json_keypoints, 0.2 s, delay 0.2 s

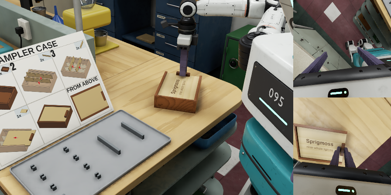R 114 -609 65, 0 0 -100, -46 -89 0, 18. L 248 278 331, 0 0 -100, 0 -100 0, 128. Base. Camera 526 456 638, -20 -83 -53, -97 23 1
{"right": {"points": [113.8, -609.4, 185.2, 122.3, -592.2, 65.2, 104.7, -626.0, 65.2]}, "left": {"points": [248.0, 277.8, 451.0, 248.0, 203.8, 331.0, 248.0, 351.8, 331.0]}, "base": [0.0, 0.0, 0.000]}

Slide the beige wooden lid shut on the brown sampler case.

{"right": {"points": [111.9, -597.9, 243.2, 129.6, -563.0, 123.2, 93.6, -632.3, 123.2]}, "left": {"points": [248.1, 277.9, 451.0, 248.1, 203.9, 331.0, 248.1, 351.9, 331.0]}, "base": [-0.1, 0.0, 0.000]}
